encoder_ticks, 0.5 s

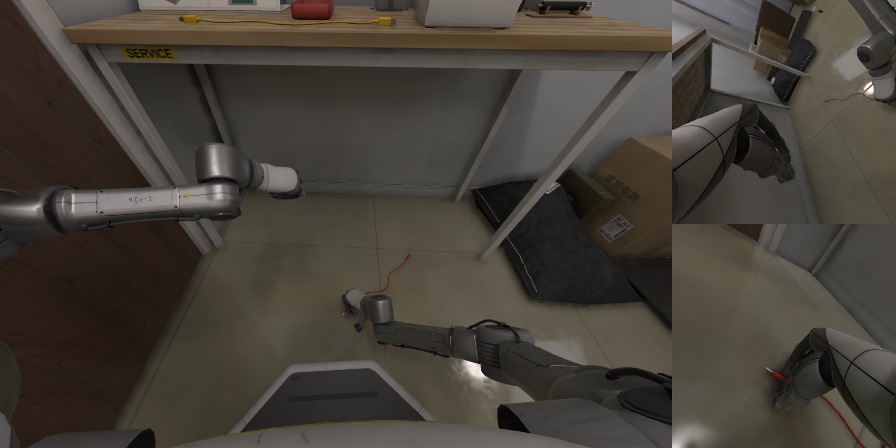R joints 23 25 -79 66 -11 -21 67, 494 -82 3, -1 3 -100, 83 56 1, 0, tips 18 40 122, 19 64 124, 6 47 80, -11 44 71. L joints 65 61 -74 124 45 -39 -1, 635 101 503, 54 3 -84, -10 99 -3, 0, tips 19 -45 122, 20 -56 123, 7 -49 68, -11 -46 60. Torso joints 243. Base. Head -3 48. Camera 131 -4 940, 67 -4 -75, -5 -100 0
2306,2336,1152,2800,1927,1813,2809,0,18,40,122,19,64,124,6,47,80,-11,44,71,2787,2747,1202,3457,2565,1599,2033,0,19,-45,122,20,-56,123,7,-49,68,-11,-46,60,243,0,0,2048,2014,2594

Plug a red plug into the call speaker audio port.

2314,2354,1140,2838,1943,1788,2807,0,18,45,120,20,59,122,6,47,76,-11,44,68,2787,2748,1203,3458,2565,1598,2033,0,20,-58,117,22,-45,117,7,-49,68,-11,-46,61,243,0,0,2048,2013,2594
